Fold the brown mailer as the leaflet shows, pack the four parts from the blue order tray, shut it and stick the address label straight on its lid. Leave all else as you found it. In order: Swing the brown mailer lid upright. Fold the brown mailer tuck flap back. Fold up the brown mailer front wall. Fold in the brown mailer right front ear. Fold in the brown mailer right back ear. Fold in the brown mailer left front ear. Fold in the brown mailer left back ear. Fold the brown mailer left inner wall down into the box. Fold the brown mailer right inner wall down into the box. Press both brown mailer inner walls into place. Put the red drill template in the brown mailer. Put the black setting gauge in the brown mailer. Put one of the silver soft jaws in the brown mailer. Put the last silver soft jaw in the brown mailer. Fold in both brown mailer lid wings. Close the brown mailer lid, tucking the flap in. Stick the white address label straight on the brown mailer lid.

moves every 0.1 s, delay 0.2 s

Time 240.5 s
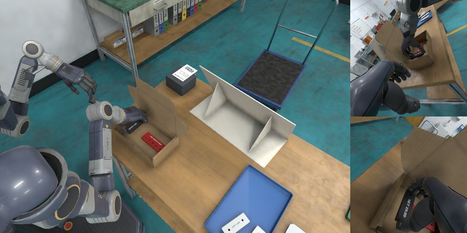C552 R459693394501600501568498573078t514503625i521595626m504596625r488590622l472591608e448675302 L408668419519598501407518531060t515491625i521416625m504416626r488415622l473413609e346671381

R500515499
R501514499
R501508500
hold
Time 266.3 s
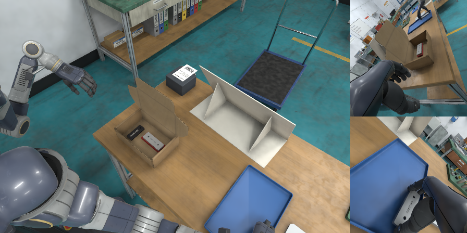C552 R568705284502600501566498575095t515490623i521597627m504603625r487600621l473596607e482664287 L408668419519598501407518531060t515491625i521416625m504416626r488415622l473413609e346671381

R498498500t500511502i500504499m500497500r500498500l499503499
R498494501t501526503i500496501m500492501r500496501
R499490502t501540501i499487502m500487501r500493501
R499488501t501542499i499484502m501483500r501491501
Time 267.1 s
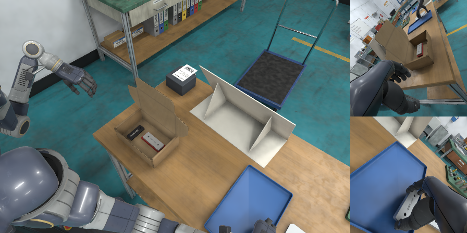C552 R567700285501600501566499575082t517501626i522587629m502609625r487599621l472598606e483664288 L408668419519598501407517531060t515491625i521416625m504416626r488415622l473413609e346671381

R499493500500499500500
Rt497535498m504473500r502491501
hold
hold
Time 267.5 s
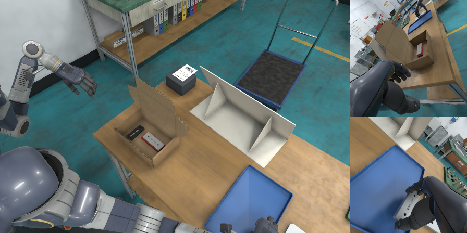C552 R567697285501600501566499575082t517501626i522587629m502609625r486599621l472598606e483664288 L408668419519598501407517531060t515491625i521416625m504416626r488415622l473413609e346671381

R493490507500497500500
R487483514500493500500
R483484517500491500500
R483487517500490500500
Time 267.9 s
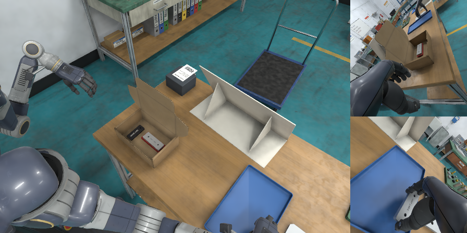C552 R566694287501600501563499578083t515500626i522587629m502608625r487599621l472598606e483664289 L408668419519598501407517531060t515491625i521416625m504416626r488415622l473413609e346671381

R483490516500489500500t498535498i497498500r502490501
R483492515501488500500
R483494515501487500500
R483494516500487500500
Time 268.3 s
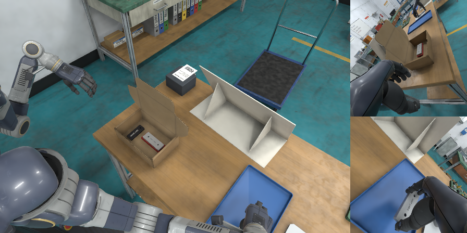C552 R559689295501600501550499587082t515500625i522586629m503608625r487599621l472598606e481665290 L408668419519598501407517531060t515491625i521416625m504416626r488415622l473413609e346671381

R482495516500487501500m504473501
R482495516500487501500
R482495515500487500500
R482495514500487500500
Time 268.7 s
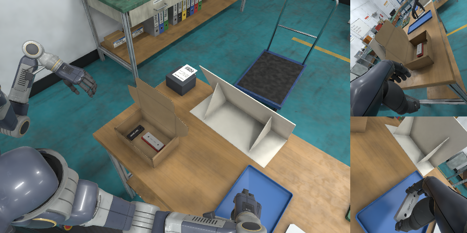C552 R551687302500600501531499595082t515500625i522586629m503608625r487599621l472598606e479666291 L408668419519598501407517531060t515491625i521416625m504416626r488415622l473413609e346671381

R482495515501487500500
R482494515501488500500
R482495515500488500500
R482495515500487500500
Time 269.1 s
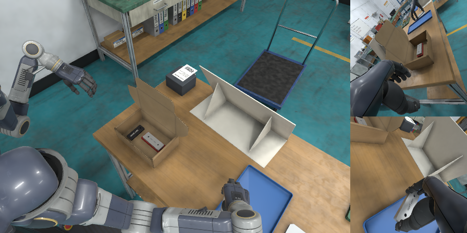C552 R544685309501600501512499599082t515500625i522586629m503608625r487599621l472598606e477667292 L408668419519598501407517531060t515491625i521416625m504416626r488415622l473413609e346671381

R482496514500487501500i496499500m504472500
R482496514500487501500e498502496
R481496515501487500500e497502487
R481496514501487500500e498502483
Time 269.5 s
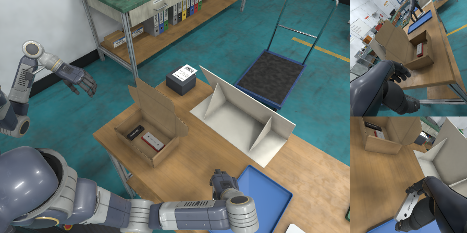C552 R536683316500600501492499600083t514500625i522587629m503608625r487599621l472598606e476668292 L408668419519598501407518531060t515491625i521416625m504416626r488415622l473413609e346671381

R481496515500488500500e499501485
R480497516500488500500e500500489
R480497517501487500500e501499491
R480498517501487501500e502499493
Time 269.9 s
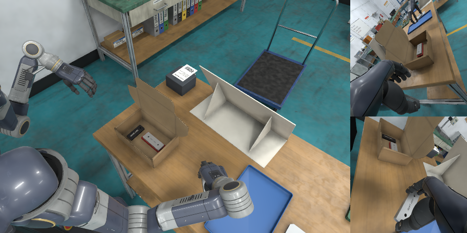C552 R528682323500600501473499596083t514500625i522587629m503608625r487599621l472598606e475668286 L408668419519598501407518531060t515491625i521416625m504416626r488415622l473413609e346671381

R480498516500487501500e502499494
R479498514500487500500e502499495
R479498515501488500500t500534499i495498500
R479498516501488500500e503498500
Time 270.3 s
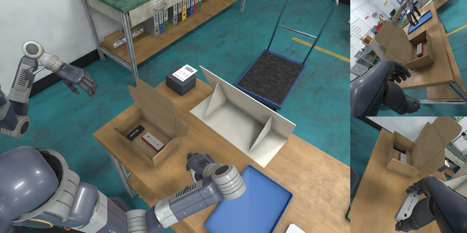C552 R520681331499600501454499589083t514500625i522587629m503608625r487599621l472598606e476668283 L408668419519598501407518531060t515491625i521416625m504416626r488415622l473413609e346671381

R479499518500487500500
R479499518500487500500e505497502
R478499518500488500500e506497499
R477498519501490500500e508496496
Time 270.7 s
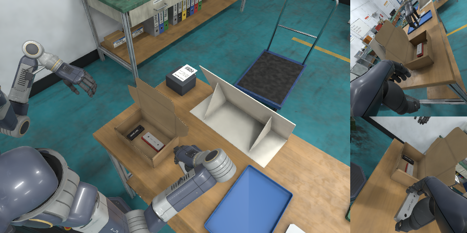C552 R511681339499600501437499578083t514499625i521587629m503608625r487599621l472598606e477667284 L408668419519598501407518531060t515491625i521416625m504416626r488415622l473413609e346671381

R474498521501492501500e508495496
R472498522501494500500e509494497
R472500524500494500500e510493498
R472501525500494500500
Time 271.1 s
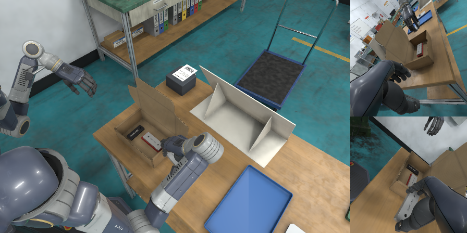C552 R500681349499600501427498568083t514499625i521587629m503608625r487599621l472598606e480665282 L408668419519598501407518531060t515491625i521416625m504416626r488415622l473413609e346671381

R472500525501494500500e505497511
R471500524501494501500
R473500522501494501500
R475500519501494500500
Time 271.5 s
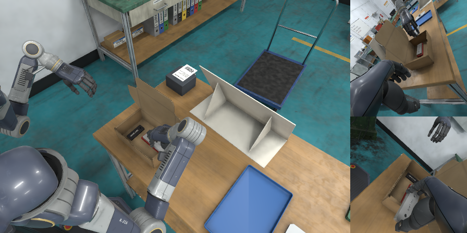C552 R488681360499600501421499561083t514499625i521587629m503608625r487599621l472598606e483663286 L408668419519598501407518531060t515491625i521416625m504416626r488415622l473413609e346671381

R478500515500495500500t501534499m504471501r502489501
R481502511500496500500
R484509508501497500500
R486515505
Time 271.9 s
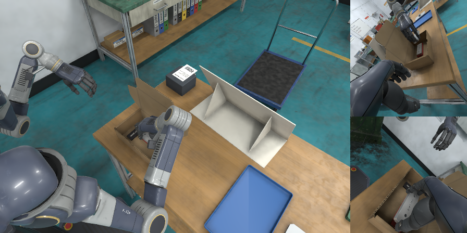C552 R478682369498600500416498554083t515499625i521586629m503607625r487598622l472598606e484663292 L408668419519598501407518531060t515491625i521416625m504416626r488415622l473413609e346671381

R489519503
R492521501
R495520499
R498517498
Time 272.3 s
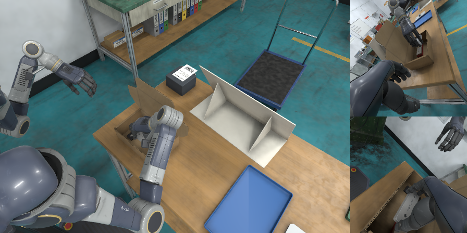C552 R472689371498600501415498552083t515499625i521586629m503607625r487598622l472598606e479666292 L408668419519598501407518531060t515491625i521416625m504416626r488415622l473413609e346671381

R499516498e496503495
R499514498
R499508498
hold
